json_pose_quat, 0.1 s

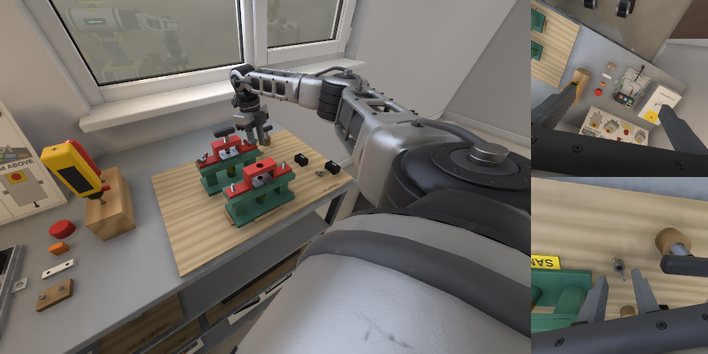R 487 -452 57, -21 -2 -98, 8 -100 0, 32. L 405 161 505, 0 0 -100, 0 100 0, 110. Base. Head -48 44. Camera 95 -61 430, 49 -53 -69, -74 -67 0
{"right": {"position": [0.487, -0.452, 0.057], "rotation": [0.006, 0.994, 0.039, -0.106], "gripper": 0.032}, "left": {"position": [0.405, 0.161, 0.505], "rotation": [0.001, -0.001, 1.000, -0.001], "gripper": 0.110}, "base": [0.000, 0.000, 0.000], "head": [-0.833, 0.763]}

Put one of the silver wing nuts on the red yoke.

{"right": {"position": [0.487, -0.453, 0.043], "rotation": [0.001, 0.994, 0.039, -0.106]}}
